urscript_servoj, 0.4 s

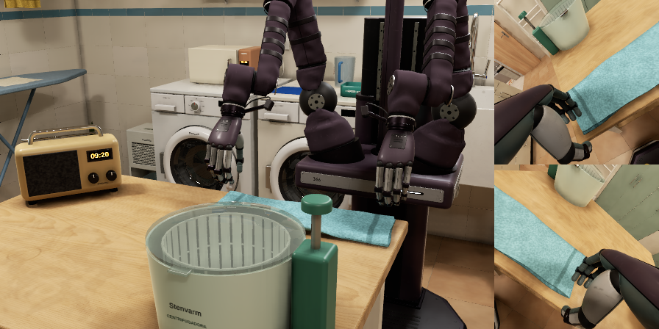R joints -104 7 -112 144 -38 12 23, 427 -297 65, -17 -1 -99, 98 3 -17, 47, tips 15 11 139, 21 73 140, 4 73 140, -12 74 136, -27 76 121. L joints -96 28 -93 147 -149 -10 157, 415 98 65, -17 0 -99, -99 -3 17, 48, tips 15 -11 139, 21 -74 140, 4 -73 140, -12 -74 136, -27 -76 121. Torso joints 430. Camera 1571 318 508, -85 -43 -31, -44 90 -2
servoj([-1.8147, 0.1307, -1.9487, 2.5048, -0.6638, 0.2070, 0.3964]) # right
rq_move(149) # right
set_thumb([0.015, 0.011, 0.139]) # right
set_index([0.021, 0.073, 0.140]) # right
set_middle([0.004, 0.073, 0.140]) # right
set_ring([-0.012, 0.074, 0.136]) # right
set_little([-0.027, 0.076, 0.121]) # right
servoj([-1.6795, 0.4886, -1.6211, 2.5607, -2.5986, -0.1699, 2.7331]) # left
rq_move(148) # left
set_thumb([0.015, -0.011, 0.139]) # left
set_index([0.021, -0.074, 0.140]) # left
set_middle([0.004, -0.073, 0.140]) # left
set_ring([-0.012, -0.074, 0.136]) # left
set_little([-0.027, -0.076, 0.121]) # left
set_torso([0.430])

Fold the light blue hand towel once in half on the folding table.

servoj([-2.0661, 0.2744, -2.1528, 2.3149, -0.1053, 0.4807, -0.0791]) # right
rq_move(125) # right
set_thumb([0.015, 0.005, 0.139]) # right
set_index([0.021, 0.079, 0.140]) # right
set_middle([0.004, 0.079, 0.140]) # right
set_ring([-0.012, 0.079, 0.136]) # right
set_little([-0.027, 0.082, 0.121]) # right
servoj([-1.9275, 0.7100, -1.9364, 2.4719, -2.5120, -0.5186, 2.6636]) # left
rq_move(125) # left
set_thumb([0.015, -0.005, 0.139]) # left
set_index([0.021, -0.078, 0.140]) # left
set_middle([0.004, -0.079, 0.140]) # left
set_ring([-0.012, -0.079, 0.136]) # left
set_little([-0.027, -0.082, 0.121]) # left
